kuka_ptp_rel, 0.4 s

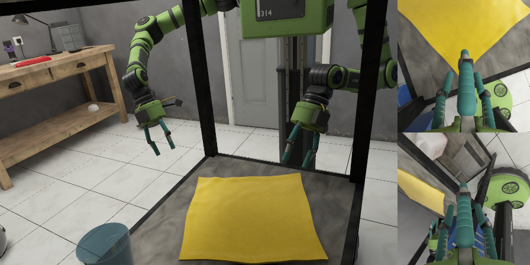R joints 62 58 -89 86 101 -48 33, 493 -247 772, 14 44 -89, -23 -86 -46, 54. L joints -7 17 -20 122 10 -73 36, 434 124 766, 55 -21 -81, 6 -95 29, 54. Torso joints 722. Camera 1084 297 1172, -74 -52 -42, -52 84 -14

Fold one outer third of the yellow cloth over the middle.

R: PTP_REL {A1 -0.86, A2 -7.51, A3 0.16, A4 -4.62, A5 1.57, A6 4.39, A7 2.78}
L: PTP_REL {A1 -0.18, A2 -0.01, A3 -0.04, A4 -1.12, A5 -0.04, A6 1.26, A7 -0.19}
SET_torso({t1 1.2})
